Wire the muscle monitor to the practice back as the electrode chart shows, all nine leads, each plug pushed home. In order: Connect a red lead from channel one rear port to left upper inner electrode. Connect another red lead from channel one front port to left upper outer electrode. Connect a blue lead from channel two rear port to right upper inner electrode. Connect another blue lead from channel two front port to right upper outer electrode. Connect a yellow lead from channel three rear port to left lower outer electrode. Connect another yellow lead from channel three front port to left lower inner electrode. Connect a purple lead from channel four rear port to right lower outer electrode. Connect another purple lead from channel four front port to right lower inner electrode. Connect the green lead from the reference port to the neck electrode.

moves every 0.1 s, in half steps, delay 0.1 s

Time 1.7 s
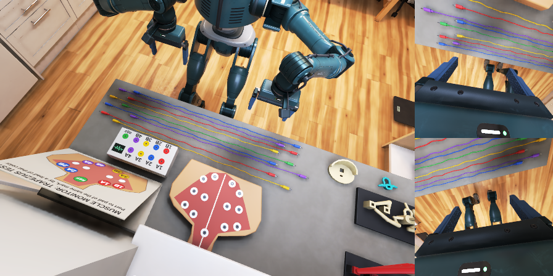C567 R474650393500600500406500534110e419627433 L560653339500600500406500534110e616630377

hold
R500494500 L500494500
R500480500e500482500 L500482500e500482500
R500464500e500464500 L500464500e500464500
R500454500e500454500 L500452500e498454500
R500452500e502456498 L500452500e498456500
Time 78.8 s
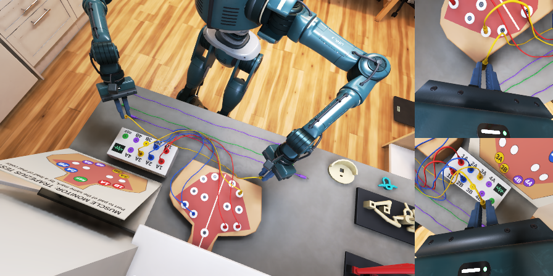C567 R440670338511583446410485458011e411622440 L557688292469590470460516590011e628618357

R545510464473514479500 L455504502496484534500
R541528465474514477500 L451504499496482534500
R532542469473516479500 L449506499494484531500
R523552476477514480500 L450508495495486530500
R515554482479512482500 L456512496497486528500
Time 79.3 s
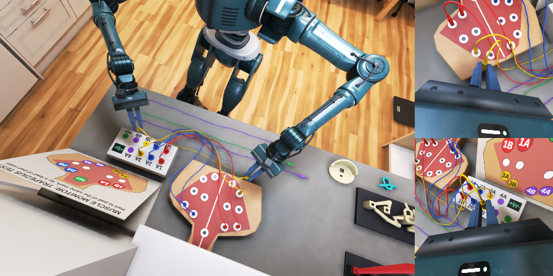C567 R449680330518566427404496473011e413635440 L544689291449576460443505582011e627620357

R508548487484510487500 L462512495498488522500
R506542491487508492500 L469512494497492516500
R501536492 L473514491498496510500
R501534492 L476514487e477502480
R501520494500500500500 L483510491e482498485
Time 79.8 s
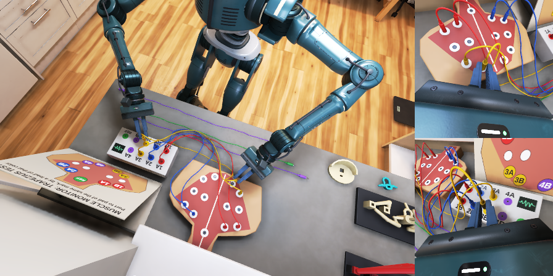C567 R450690328518559421402500478011e416645441 L537693289443570456439500579011e622621353

R500510500 Le491498492
L500500500
R500500500
hold
hold
L500502498492500509500
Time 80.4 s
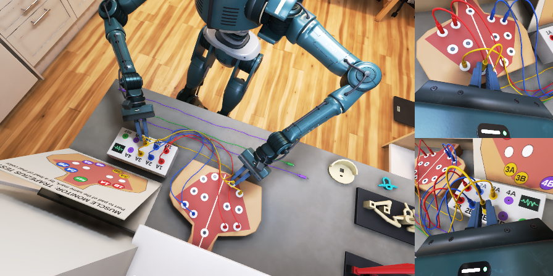C567 R450691328518559421402500478011e417646441 L536693288443570456439500579011e621621352

R498502500 L500502498485500518500
L500502500487500518500
R498502500 L500502500489500514500
L500502498492500513500
R500504500 L502504500494500511500
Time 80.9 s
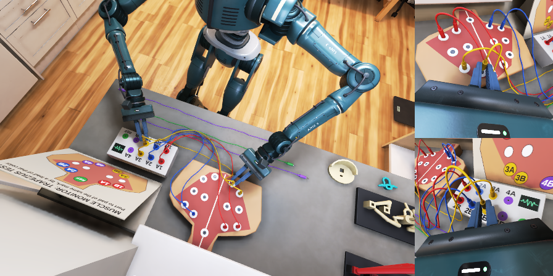C567 R450692328518559421402500478011e417646441 L536694288435557450439500579011e624625355

R500508500 L502508500
R500514500 L502512500
R500514500 L498514500
R500512500 L500514500
hold
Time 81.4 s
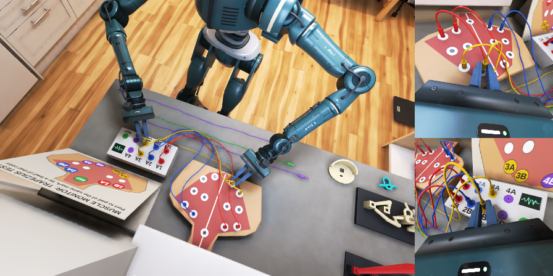C567 R450694328518558421402500478011e418647441 L536696288433553449439500579011e625629356

hold
hold
R500514500 L500516500
R500524500 L500524498
R500526500 L500526498
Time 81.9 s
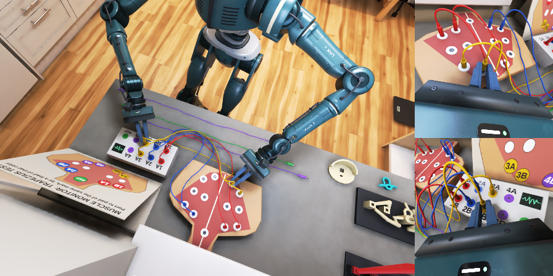C567 R450695328518558421402500478011e418648441 L536697288432553448439500579011e624631356

R498526500 L502530500
R498526500 L504532503
R498522500 L504534503503498494500
hold
L505532505
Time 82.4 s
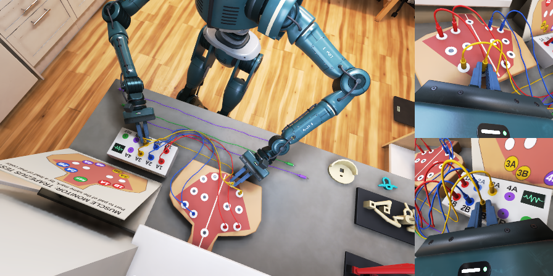C567 R450697328518557420402500478011e419649441 L535698288431550447439500579011e624634357

R498516500 L505526505
R498508500 L505520505
R498504500 L506514503
R498500500 L506510503
hold
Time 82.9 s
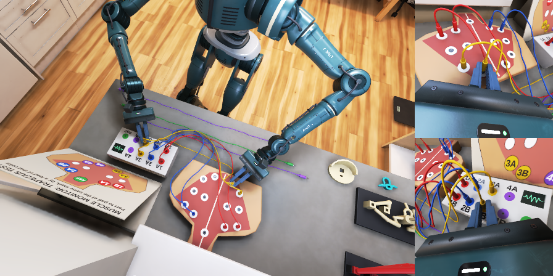C567 R450697328518558421402500478011e418649441 L535698288432552448439500579011e624632356

hold
L505508505
R500500500 L507506505
L507504507
L507504507
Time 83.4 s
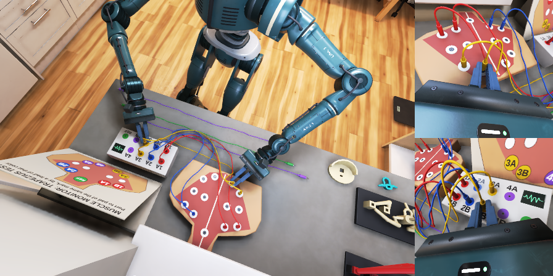C567 R450697328518558421402500478011e418649441 L536697288433552448439500579011e625631357

hold
hold
L502502502
hold
hold
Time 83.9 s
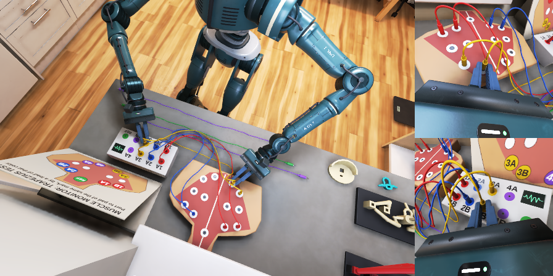C567 R450697327518559421402500478011e418649441 L537697289433553448439500579011e625630357

L504508503
L505516505
L505522505
L505526505
L505526505
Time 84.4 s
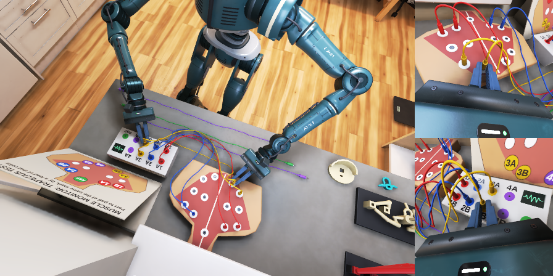C567 R450697328518558421402500478011e418649441 L537698289432552448439500579011e625633358

hold
L505520507
hold
L503514505
L501506504
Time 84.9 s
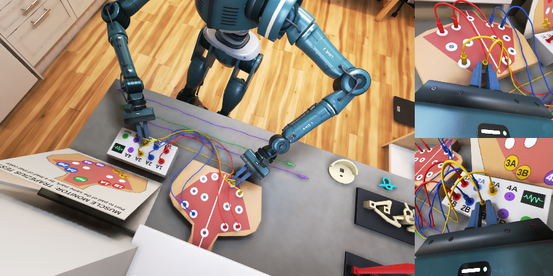C567 R450697328518558421402500478011e418649441 L537699289432552447439500579011e625633358

L502502502
L500498502
hold
hold
R500502500500500500515 L500498502500502500514
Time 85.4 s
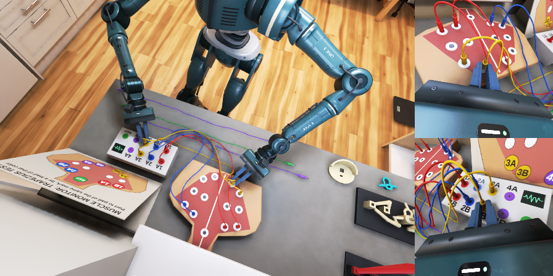C567 R450697327518559421402500478011e418649441 L537699289433553448438500579011e625631357

R500502500500500500508 L500498502500502500508
L502498500500500500500
R500500500
L500500500
hold
